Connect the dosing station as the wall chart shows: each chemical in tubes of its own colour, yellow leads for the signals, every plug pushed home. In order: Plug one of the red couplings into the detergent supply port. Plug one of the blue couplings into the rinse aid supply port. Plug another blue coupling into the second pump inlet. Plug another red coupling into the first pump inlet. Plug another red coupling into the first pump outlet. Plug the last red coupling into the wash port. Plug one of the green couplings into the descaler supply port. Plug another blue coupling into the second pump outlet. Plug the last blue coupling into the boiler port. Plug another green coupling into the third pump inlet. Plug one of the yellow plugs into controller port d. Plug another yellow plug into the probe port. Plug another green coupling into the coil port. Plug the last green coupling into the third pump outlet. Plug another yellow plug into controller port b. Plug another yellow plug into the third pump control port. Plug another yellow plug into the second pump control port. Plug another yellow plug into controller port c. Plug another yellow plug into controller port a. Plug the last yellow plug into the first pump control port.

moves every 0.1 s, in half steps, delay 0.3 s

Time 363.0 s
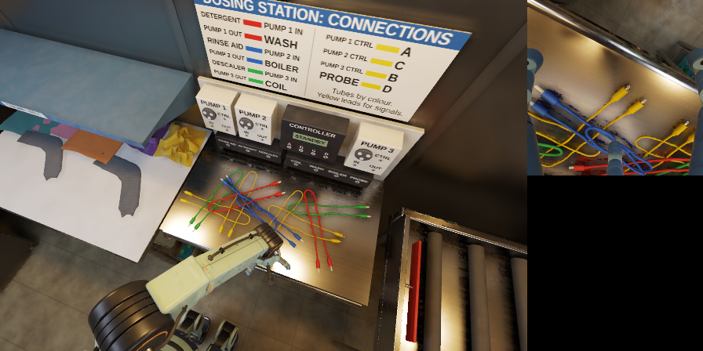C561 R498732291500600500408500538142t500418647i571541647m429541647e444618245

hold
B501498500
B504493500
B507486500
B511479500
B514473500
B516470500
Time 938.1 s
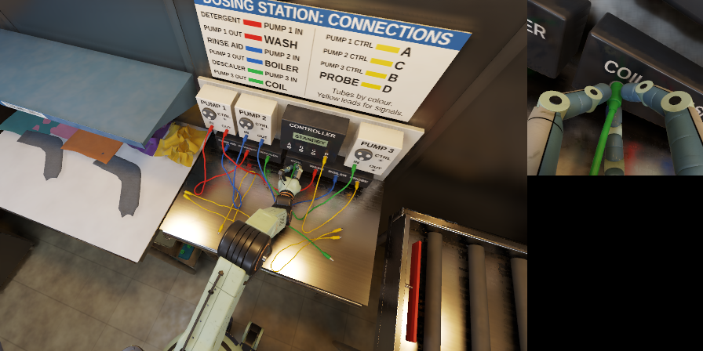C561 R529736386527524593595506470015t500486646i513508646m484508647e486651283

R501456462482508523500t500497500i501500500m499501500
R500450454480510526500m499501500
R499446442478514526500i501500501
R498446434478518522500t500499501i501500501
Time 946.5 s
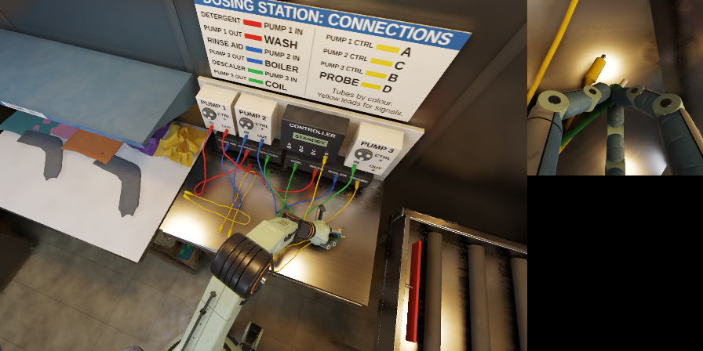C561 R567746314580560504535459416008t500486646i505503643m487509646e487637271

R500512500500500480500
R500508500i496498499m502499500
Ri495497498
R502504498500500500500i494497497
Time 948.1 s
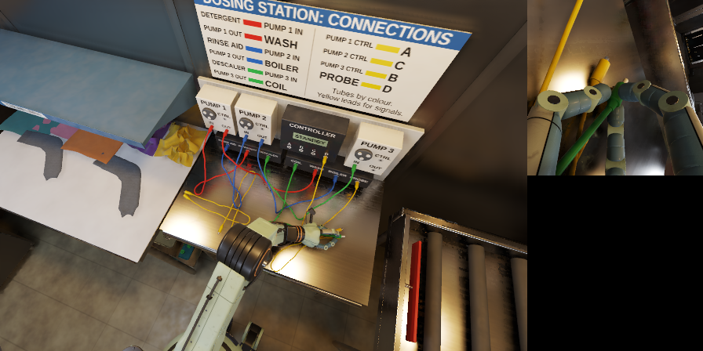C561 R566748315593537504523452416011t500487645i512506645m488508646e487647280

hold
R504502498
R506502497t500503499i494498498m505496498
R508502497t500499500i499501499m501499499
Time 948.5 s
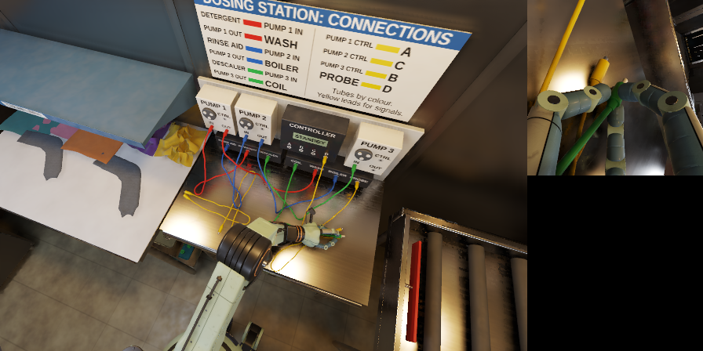C561 R566748315593537504523452416011t500486645i511505646m488508646e487647280

R508504497t500497501i503503501m498501501
R508504499t500497501i504503501m497501501
R506502499t500497501i503503501
hold
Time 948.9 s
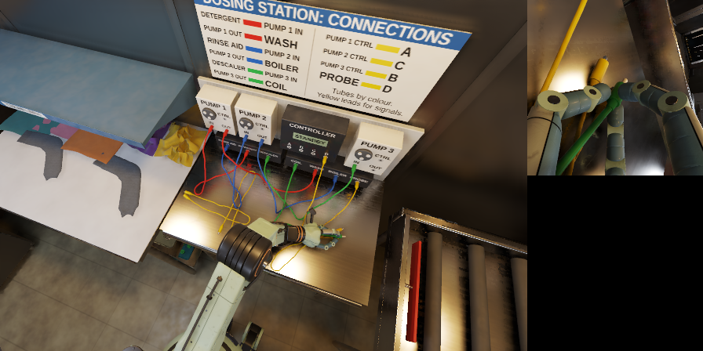C561 R567748315593537504523452416012t500486646i512506646m487508646e487647279

Rt500497501
hold
hold
Rt500500499i499499499m502499499
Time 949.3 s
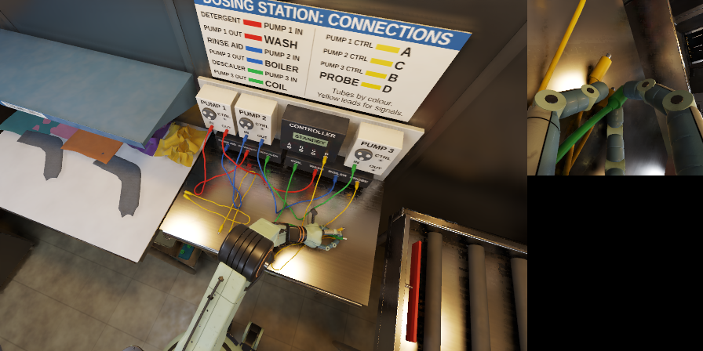C561 R568748315593537504524452416019t500483646i515509647m485509647e488647279

Rt500504498i495497497m506497497
Rt500507497i491495496m509495495
hold
hold
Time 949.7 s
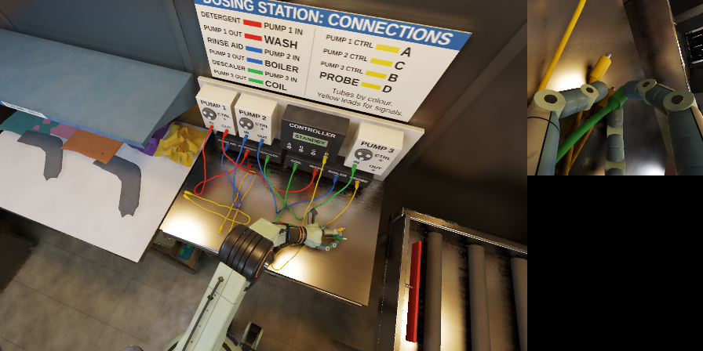C561 R568748314593538504523452416019t500483646i516509647m485508647e488647279

R500502500
hold
hold
hold
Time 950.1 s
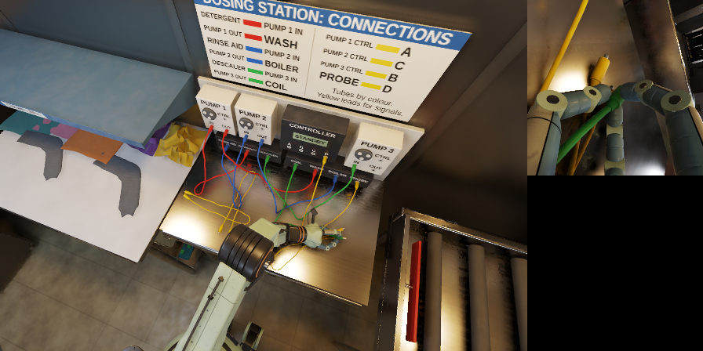C561 R568748315593538504523452416012t500487645i513507645m488506645e488647279

hold
R502492500500500498500
R504482500502500498500
R510468503506502497500
R514458505506500495500
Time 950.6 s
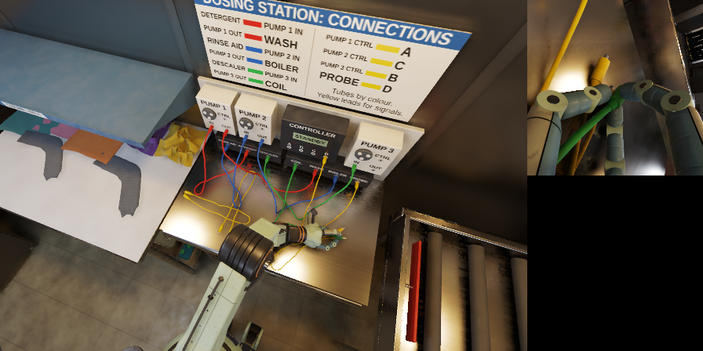C561 R568748315593537504523452416011t500487645i513507645m488506645e488647279

R517456510507488493500
R521458512507478493500
R525460514505470492500
R527462516505468492500
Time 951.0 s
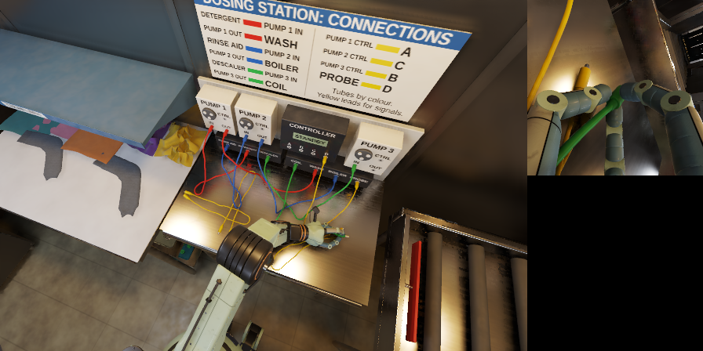C561 R570742315594535505522454414011t500487645i513507645m487506645e487644277

R527462518506466495500
R526462520506466495500
R528462522504466494500
R528464526504466494500
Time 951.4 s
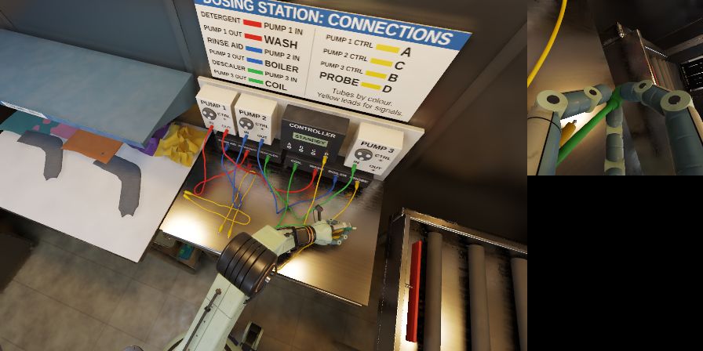C561 R575733319592529525536456418011t500487645i513507645m487506645e490639271

R528466526504466494500
R530468527503466494500
R530470529499464492500
R530474529499464492500
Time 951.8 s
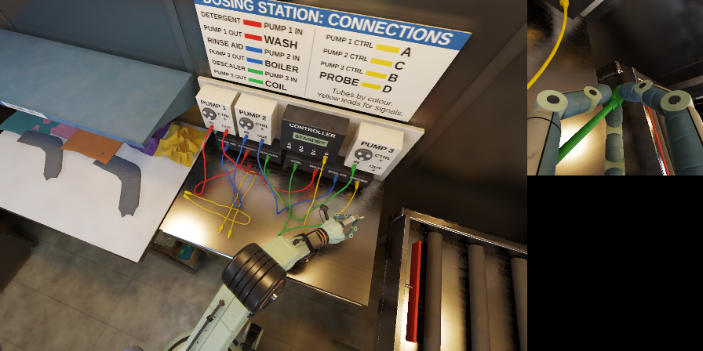C561 R581724325584524549554457428011t500487645i513507645m487506645e494635264

R526476526497466494500
R524478528493468491500
R522480530491468489500
R520482530489468489500
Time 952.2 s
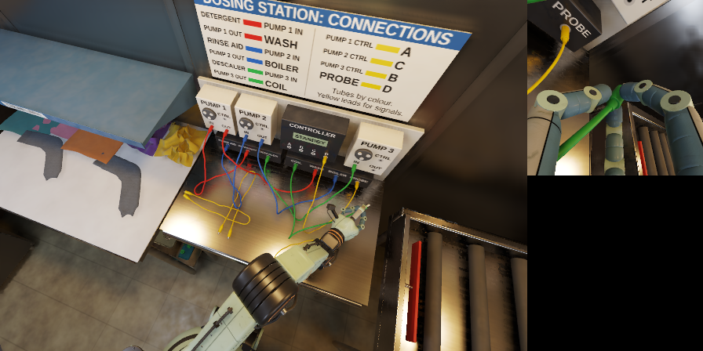C561 R587718332570519569568454444011t500487645i513507645m487506645e499636259

R520484528487470489500
R518486528487470489500
R514486527485472487500
R512488527483474487500
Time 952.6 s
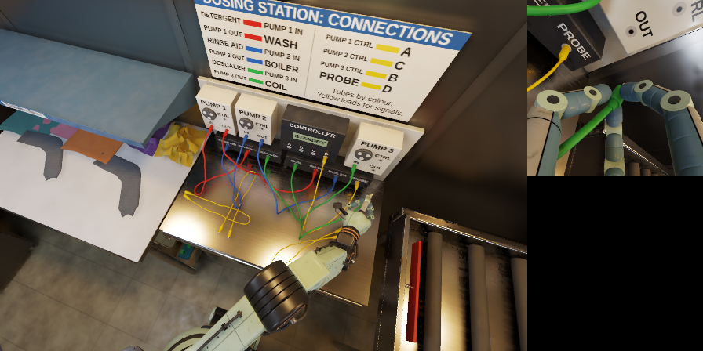C561 R591713339554520582576445464011t500487645i513507645m487506645e505638256

R512490525481476484500
R512492523481478484500
R510492523481480484500
R508494521481482484500
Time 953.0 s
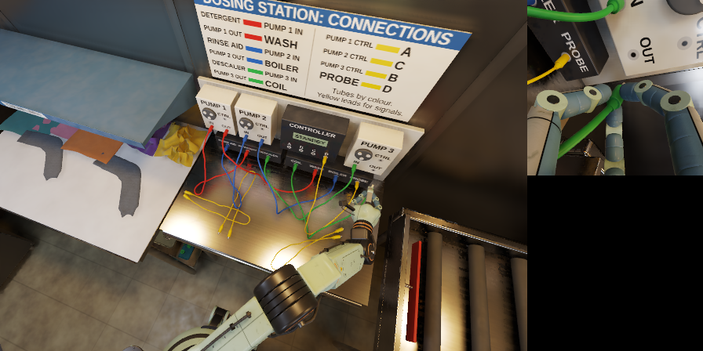C561 R594710345538526589575435487011t500487645i513507645m487506645e509642255

R506496521485486487500
R506496523491490487500
R506498525497494492500
R504500522500496496500
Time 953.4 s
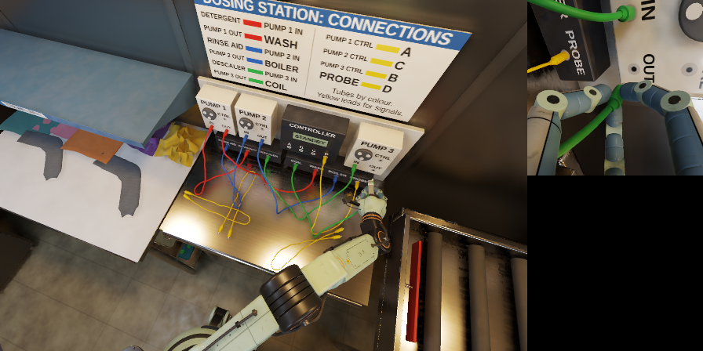C561 R596709350528535590567426508011t500487645i513507645m487506645e512646256

R503500514
R501500506500500498500
hold
hold
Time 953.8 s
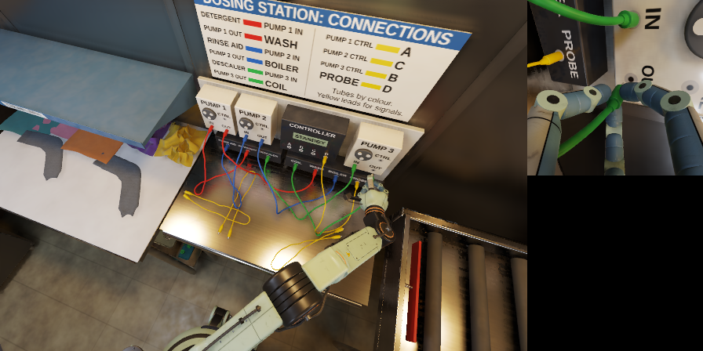C561 R597709355525537590561422515011t500487645i512507645m487506645e513650258

hold
hold
hold
hold
hold
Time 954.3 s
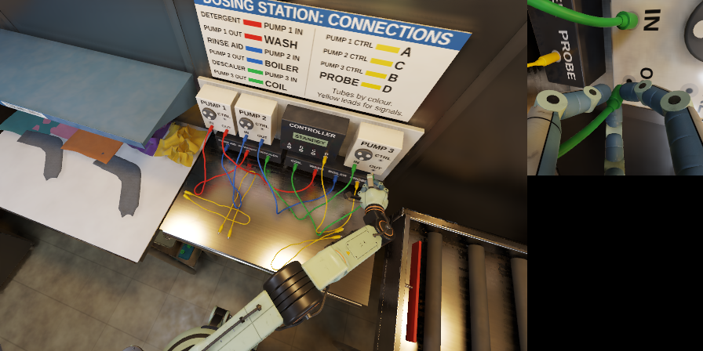C561 R597709356525536590560422515011t500487645i512507645m487506645e513650258

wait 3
R501500506506504499500
R503498510512508497500
R503500508508506497500
hold
hold
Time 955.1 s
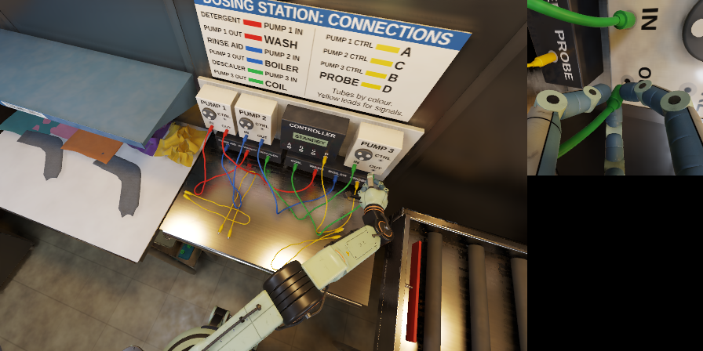C561 R597708357527533590560421511011t500487645i512507645m487506645e513650259

hold
hold
hold
hold
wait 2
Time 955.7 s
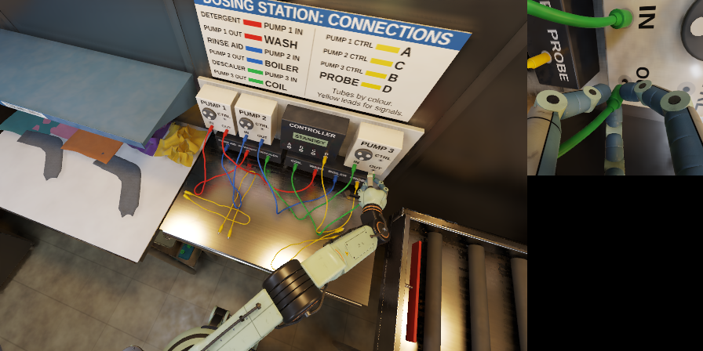C561 R598708357529531590559420508011t500487645i512507645m487506645e513651259

hold
hold
hold
hold
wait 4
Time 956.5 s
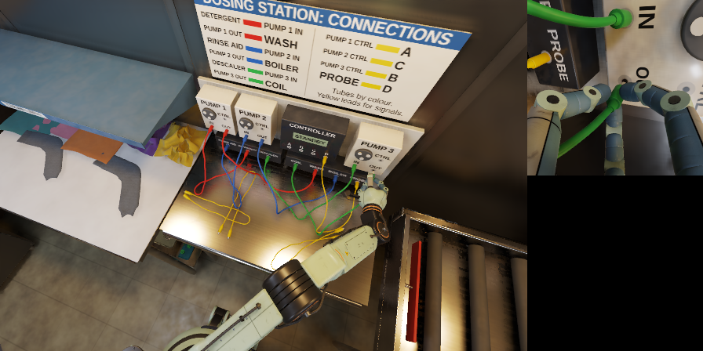C561 R598708357529531590559420508011t500487645i512507645m487506645e513651259

hold
hold
hold
hold
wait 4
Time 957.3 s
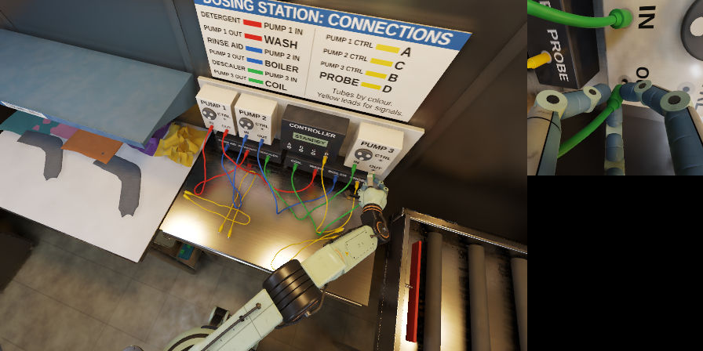C561 R598708357529531590559420508011t500487645i512507645m487506645e513651259

hold
hold
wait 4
R500500502
hold
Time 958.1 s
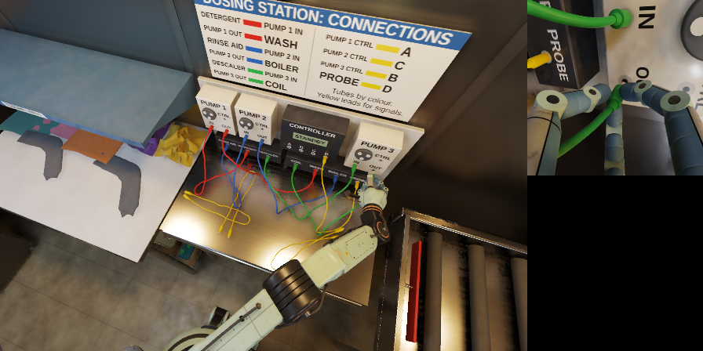C561 R598708357529531590559420508011t500486645i512507645m487506645e513651259

R500500502
R500500502
R502500504
R502500504
R502500504
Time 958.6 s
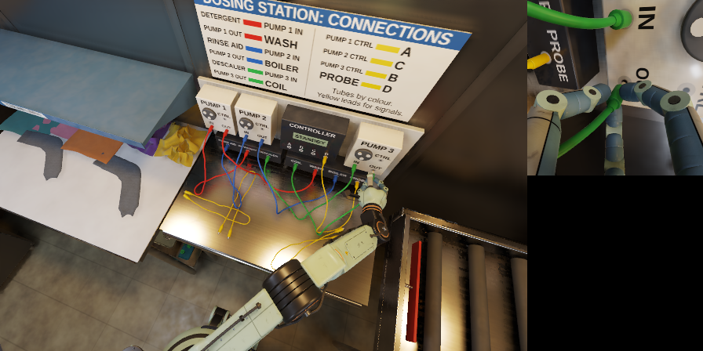C561 R598708358529531590559420508011t500486645i512507645m487506645e513651259

R503500506
hold
hold
hold
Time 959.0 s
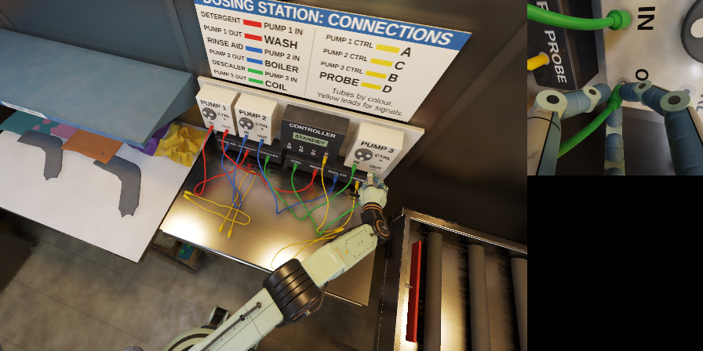C561 R598708359529531590559420508011t500486645i512507645m487506645e513652260

R502500504502500500500t500511495i486492492m516492492
R501500506t500521488i474486480m527486480
R501502506502500498500t500527482i467482471m534482470
R501502506504500498500i467482471m534482470
R501502506t500526482
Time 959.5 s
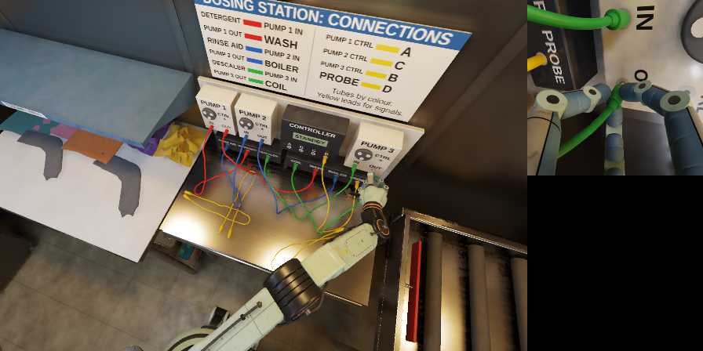C561 R598708359529530591559420507011t500487645i512506645m488506645e513653260

R501502508
R503502510
R505500512
R505500512
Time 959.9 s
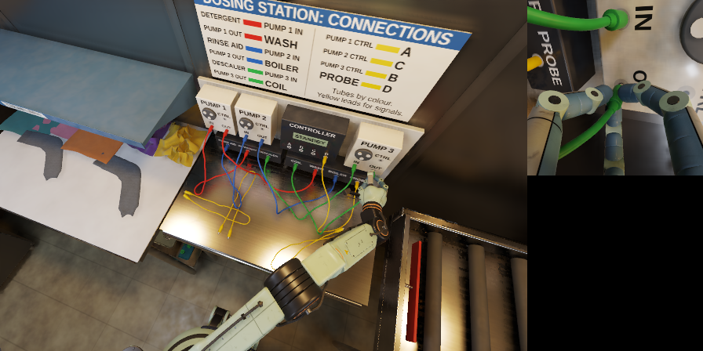C561 R599708360530528591559419506008t500489644i511506644m488505644e514653261

R505500514
R506502519
R506502521
R506502523
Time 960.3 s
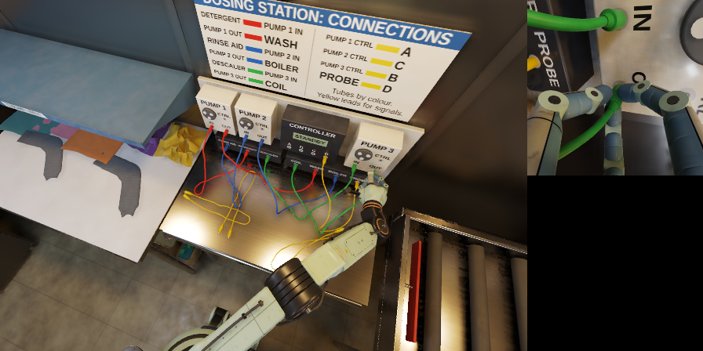C561 R599708361530528591559419506008t500488644i511505644m488504644e514655261

R506502523
hold
hold
R503500510t500522486i473486479m529486478
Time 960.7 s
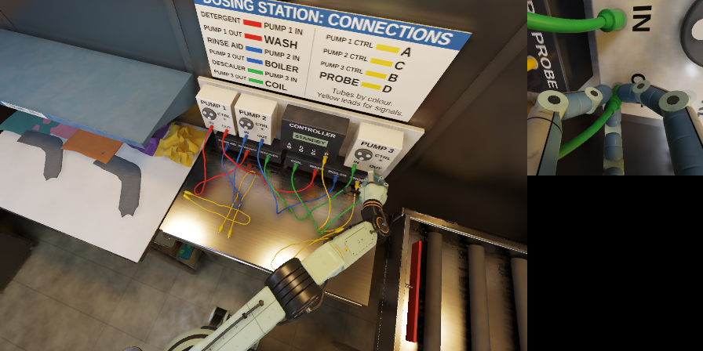C561 R599708362530528591559419506008t500488644i511505644m488504644e514656262

R500502504t500516491i479489486m523490485
R498502502t500510495i486493493m516494492
R498500500t500508497i489495495m513496494
R498500498t500506498i492497497m510497496
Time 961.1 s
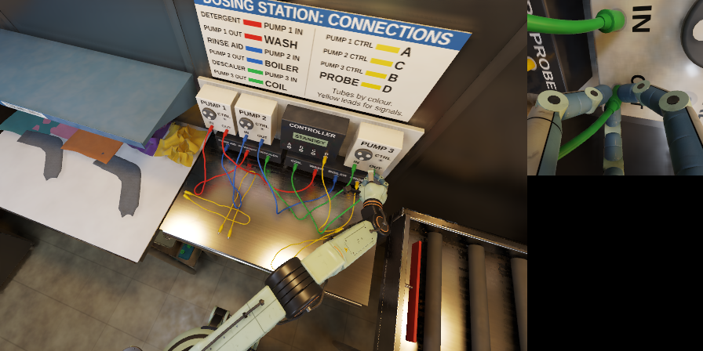C561 R600708363530528591559419506008t500488644i511505644m488503644e514656262

R498500498t500505498i493497497m509498497
Rt500504498i494498498m508498497
Ri495498498m507498497
Rt500503498i496498498
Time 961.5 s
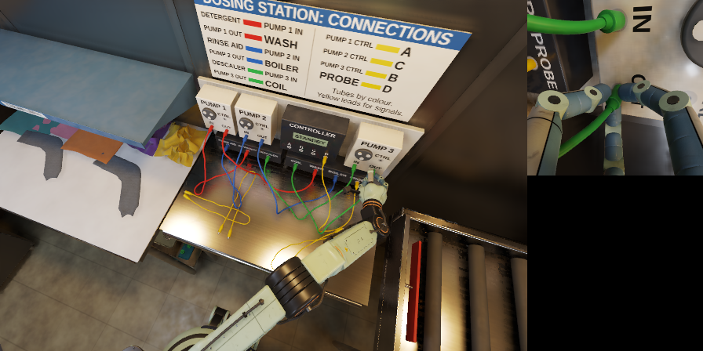C561 R599708362530528591559419506010t500487646i512506645m488505645e514655261

Rt500503499m506499498
Ri496499498m505499498
R496494496t500500499i499500500m503500499
R491488493t500496500i503502500m498503500
R489478487t500494500i506504501m496505500
R488470481500502502500t500494501m496504500
R488468471502508502500
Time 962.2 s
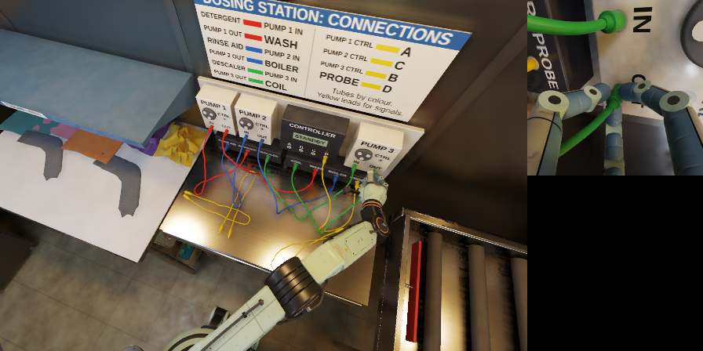C561 R599708362530528591559419506012t500486646i512506645m487506646e514654261

R491470461506516503500
R494480457510524503500
R496488457512530501500
R498494458510534501500
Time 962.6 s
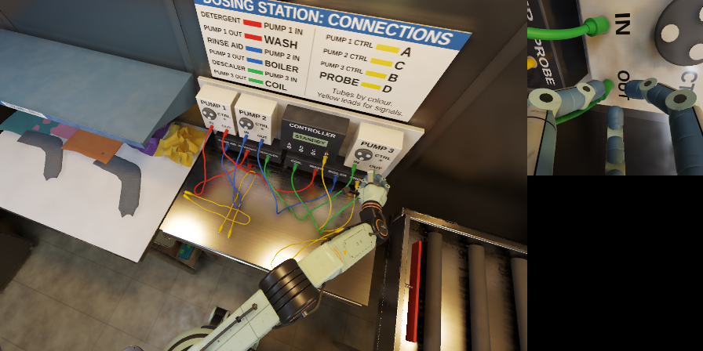C561 R596702358532528591560420503025t500479647i517510646m482510647e510647259

R498496456506536501500
R496500453502536500500t500501500
R496504448500538502500
R498508448496538504500
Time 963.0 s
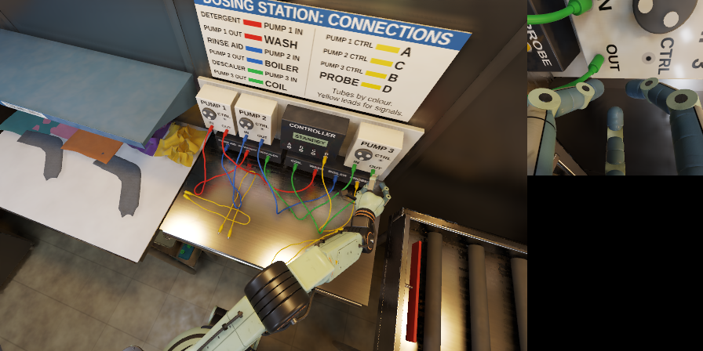C561 R596699348551521584559421484026t500478647i518510646m482511647e503637256

R498512448494538505500
R494516447491536507500
R492520447489536509500
R492524449489534511500
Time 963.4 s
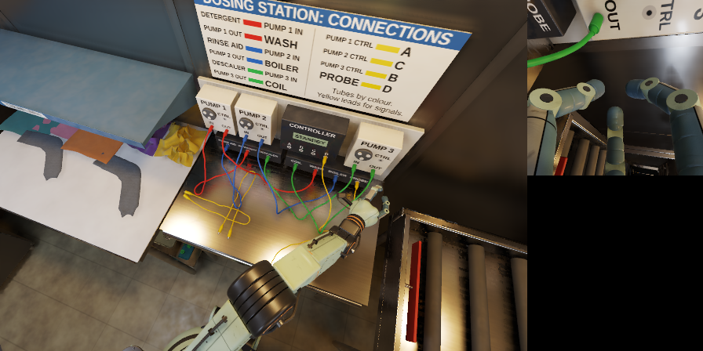C561 R596699336571522567554422469026t500479647i518510647m482511647e496630255

R490532451489532515500
R488536453490530519500
R486538457490530521500
R483542460490528523500
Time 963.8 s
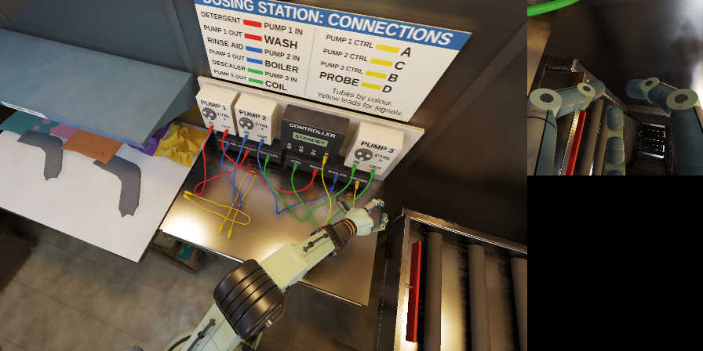C561 R595704323584531545550423461026t500479647i518510647m482511647e491627255

R483546466492524525500
R482548470496522528500
R482546474498520528500
R482546478500518528500
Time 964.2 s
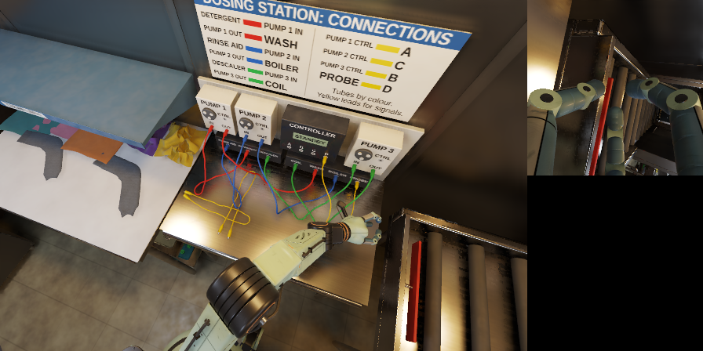C561 R591713313585547523552427455026t500479647i518510647m482511647e489626256

R481546484501518530500
R481546488505516533500
R482544494507512531500
R482542500512510529500
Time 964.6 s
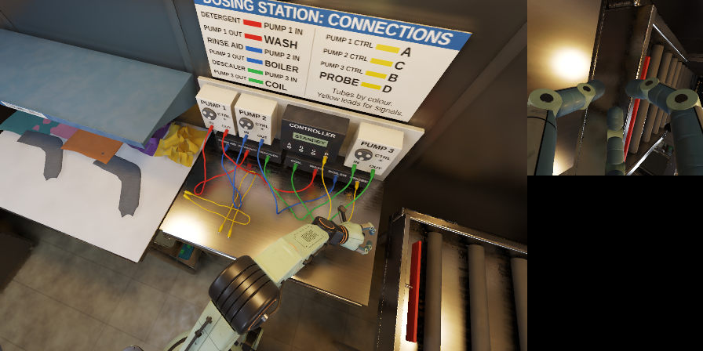C561 R587724307576564510559438448026t500479647i518510647m482511647e490627257

R483540507514510529500
R485536511516510527500
R487532517518508522500
R488530523513502515500
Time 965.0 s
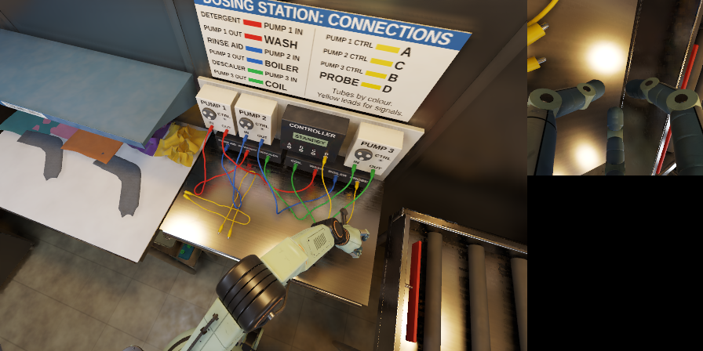C561 R583734305561579508566455439026t500479647i518510647m482511647e493629257

R487528529507498509500
R489520529504496504500
R494514526
R497506514
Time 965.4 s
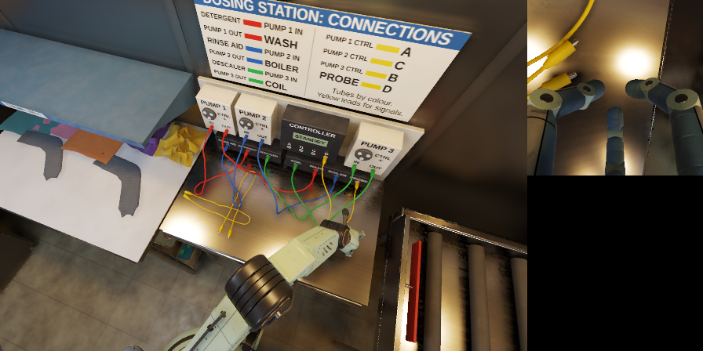C561 R579741309548587514568473432026t500479647i518510647m482511647e496633259

R497502506500498500500
hold
hold
R502508504
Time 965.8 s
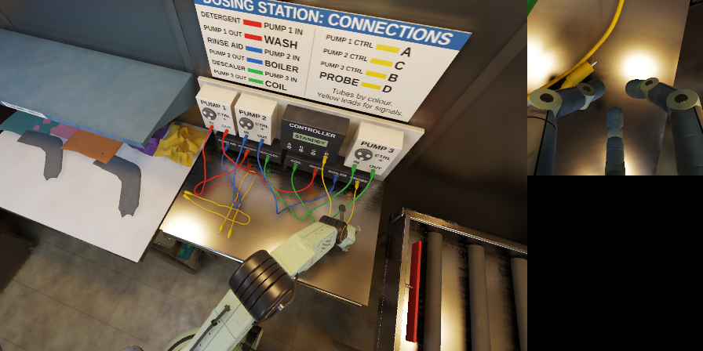C561 R578745314546587516570475433026t500479647i518510647m482511647e497635261

R501514506
R499516506
R498514502
R496510496
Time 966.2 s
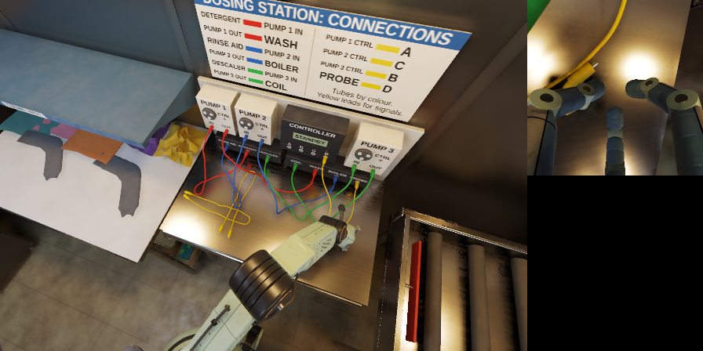C561 R578745315546587516570475433026t500479647i518510647m482511647e497636261

R495504492500502500500
R497500486500506500500
R500500482500512500500
R500500480500518500500
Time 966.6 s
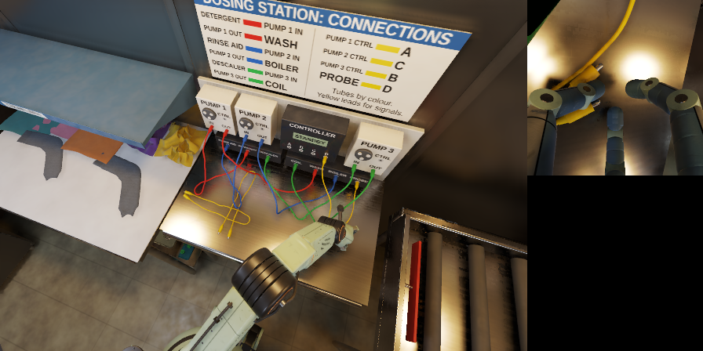C561 R577748315546587516570475433026t500480647i518510647m482511647e498637262

R498500478500520500500
R496500476500522500500
R494500473500524500500
R494500473500524500500
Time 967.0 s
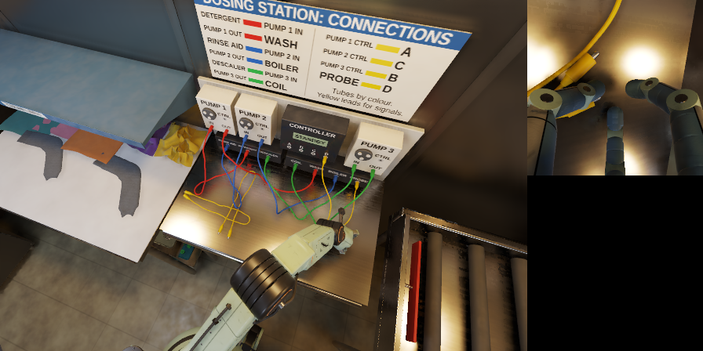C561 R577748312547587512564476427026t500480647i518510647m482511647e497636262

R494500475500522500500
R494500477500520500500
R494498481498518500500
hold
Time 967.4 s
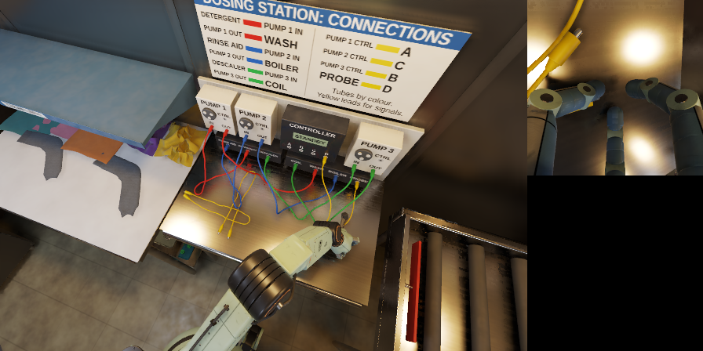C561 R576748306549587505551476417026t500480647i518510647m482511647e496635261

R498500498
hold
hold
R500494502500504498500
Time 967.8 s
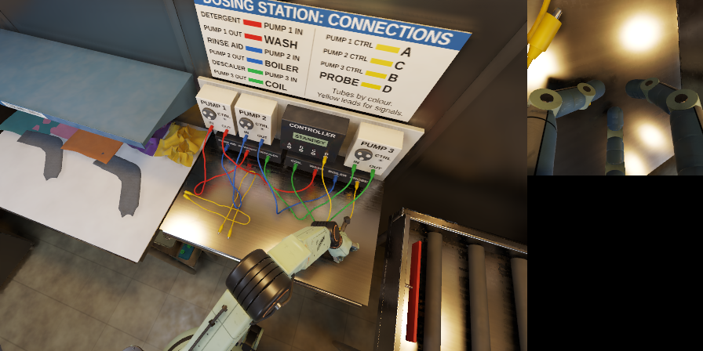C561 R575748302549587498540476412026t500480647i518510647m482511647e496634261

R500488504500506498500
R497486506500510496500
R496488506499514494500
R493490507495518492500
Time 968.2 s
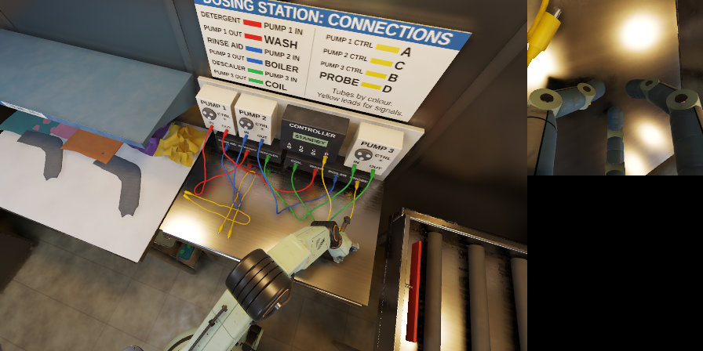C561 R575748302549587497539475411026t500480647i518510647m482511647e495634261

R491490509495522490500
R489494513495522486500
R485496515495522484500
R481500516495520484500
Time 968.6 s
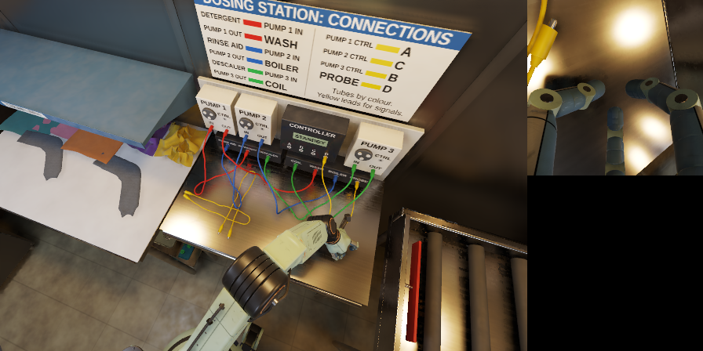C561 R574745303552585491529472408026t500480647i518510647m482511647e494634263

R480504518495518484500
R483506515495514486500
R483506515497512486500
R485506511499508488500
